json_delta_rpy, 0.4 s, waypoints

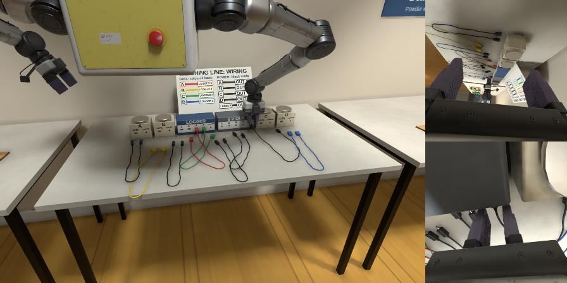R 389 -376 804, 0 0 -100, 18 -98 0, 22. L 223 384 1029, 8 -46 -88, 99 17 0, 94. Base. Camera -706 -210 1270, 88 3 -47, 2 -100 -2

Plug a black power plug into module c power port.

{"right": {"position": {"x": -7.9, "y": -60.2, "z": 19.5}, "rotation": {"roll": 0.0, "pitch": 0.0, "yaw": 3.5}, "grip": 0.28}, "left": {"position": {"x": 0.1, "y": 0.1, "z": 0.0}}}
